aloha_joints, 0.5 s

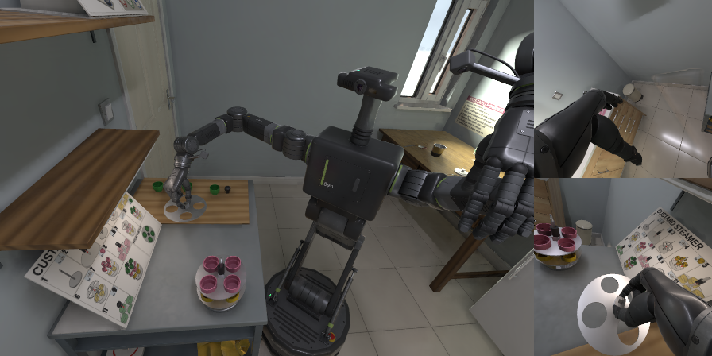R joints 88 100 -91 104 108 -49 -4, 379 -475 161, -2 27 -96, 100 9 0, 8, tips 15 30 124, 16 60 125, 6 45 63, -10 42 56, -22 42 51. L joints 131 40 -67 80 88 -115 40, 420 243 580, 0 0 -100, -100 0 0, 96, tips 15 12 123, 21 -106 124, 4 -106 125, -13 -107 122, -28 -104 102. Torso joints 325. Base. Camera 823 132 783, -72 -42 -56, -55 83 9
[2.285, 0.703, -1.170, 1.400, 1.530, -2.001, 0.692, 1.00, 0.015, 0.012, 0.123, 0.021, -0.106, 0.124, 0.004, -0.106, 0.125, -0.013, -0.107, 0.122, -0.028, -0.104, 0.102, 1.531, 1.748, -1.587, 1.810, 1.877, -0.857, -0.062, 0.08, 0.015, 0.030, 0.124, 0.016, 0.060, 0.125, 0.006, 0.045, 0.063, -0.010, 0.042, 0.056, -0.022, 0.042, 0.051, 0.325, 0.000, 0.000, 0.000]

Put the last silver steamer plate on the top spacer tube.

[2.285, 0.703, -1.170, 1.400, 1.530, -2.001, 0.692, 1.00, 0.015, 0.012, 0.123, 0.021, -0.106, 0.124, 0.004, -0.106, 0.125, -0.013, -0.107, 0.122, -0.028, -0.104, 0.102, 1.536, 1.488, -1.488, 1.859, 1.840, -0.947, 0.020, 0.00, 0.016, 0.041, 0.121, 0.017, 0.050, 0.122, 0.006, 0.045, 0.063, -0.010, 0.042, 0.056, -0.022, 0.042, 0.051, 0.325, 0.000, 0.000, 0.000]
